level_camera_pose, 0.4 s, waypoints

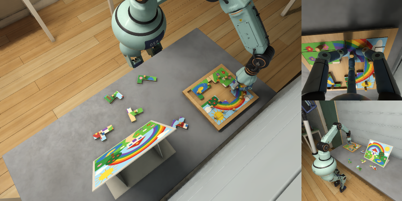R 444 896 492, -1 100 -1, 4 -1 -100, 25, tips 0 -21 146, 18 11 146, -18 10 147. Base. Camera 932, -2 91 42, 100 2 0
R611724373499600499504499400025t500500500i500500500m500500500 B500500500

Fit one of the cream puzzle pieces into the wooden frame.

R611723373499600499504499400026i501500500
